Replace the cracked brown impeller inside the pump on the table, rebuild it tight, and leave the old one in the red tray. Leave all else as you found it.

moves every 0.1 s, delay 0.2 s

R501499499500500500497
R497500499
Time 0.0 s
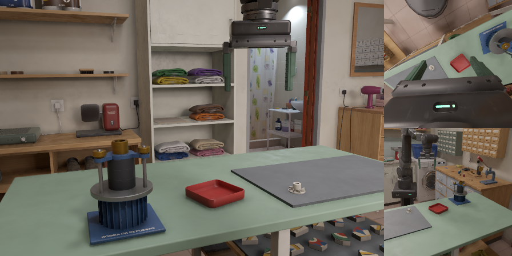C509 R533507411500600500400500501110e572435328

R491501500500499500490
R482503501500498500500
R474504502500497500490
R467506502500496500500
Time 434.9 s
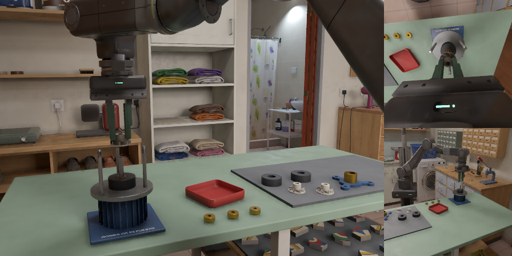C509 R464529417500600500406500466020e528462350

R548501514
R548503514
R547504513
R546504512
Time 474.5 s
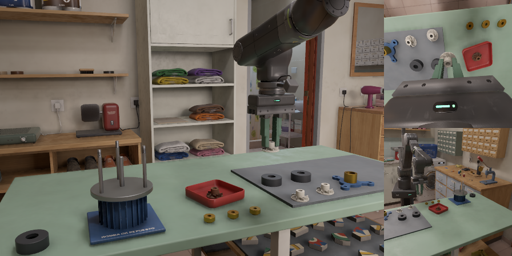C509 R545543450500600500406500465020e563453364

R455483486
R457482486
R459482485
R458483485
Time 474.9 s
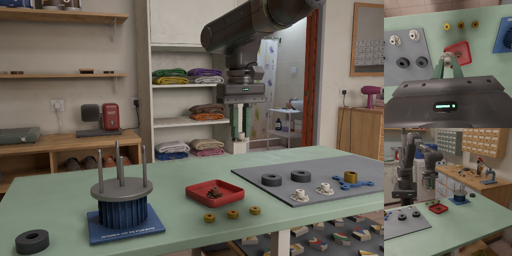C509 R527536445500600500406500465020e557452361

R456485485
R456488483
R456490482
R457491482
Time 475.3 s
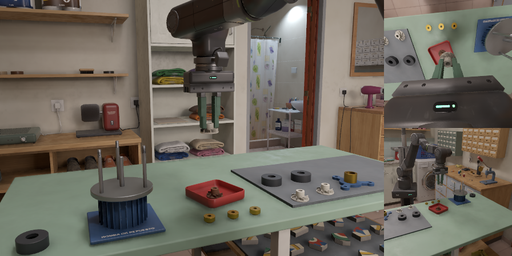C509 R505529437500600500406500465020e548454356

R458492481
R458494480
R458496479
R459498478
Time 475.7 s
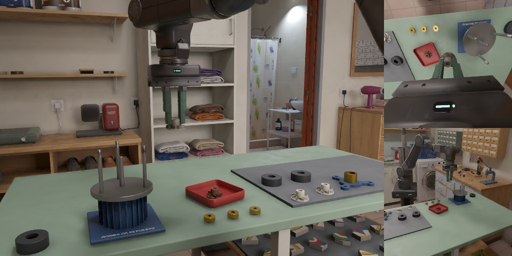C509 R486526429500600500406500465020e539457353

R460500478
R463504479
R468509482
R481517489
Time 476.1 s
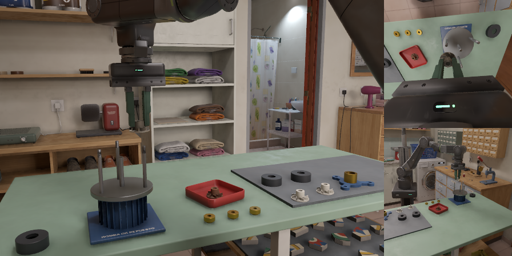C509 R467526420500600500406500465020e529461350

R493522496
R500518499
R502511499
hold
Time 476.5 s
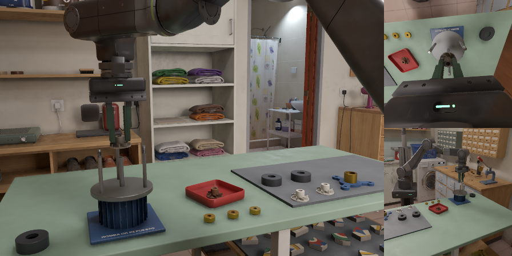C509 R462534417500600500406500465020e526464350

R501500499
hold
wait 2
R501501499
R501502498
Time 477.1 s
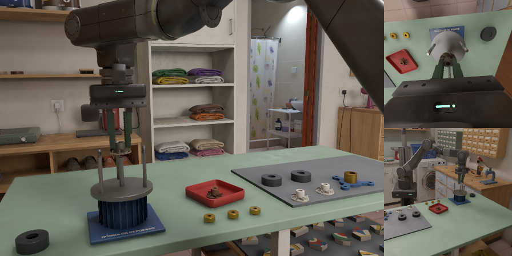C509 R462536417500600500406500465020e526464350

R501503498
R501503499
R501503500
R500503500
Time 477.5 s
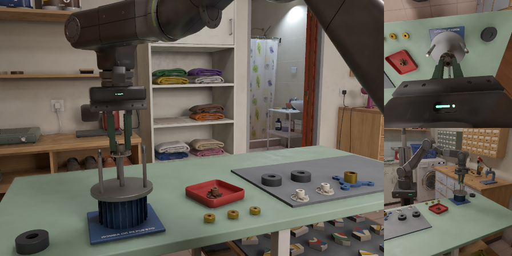C509 R462538417500600500406500465020e525464350

R500504499
R501504499
R502503499
R502503499
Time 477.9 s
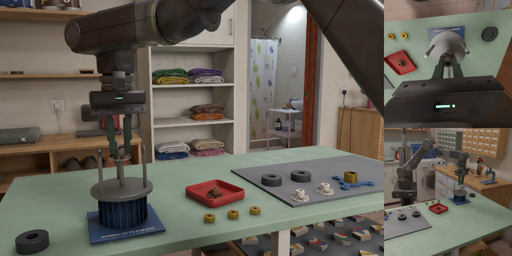C509 R462540417500600500406500465020e525465350

R501504498
R500504498
R500503499
R501503499
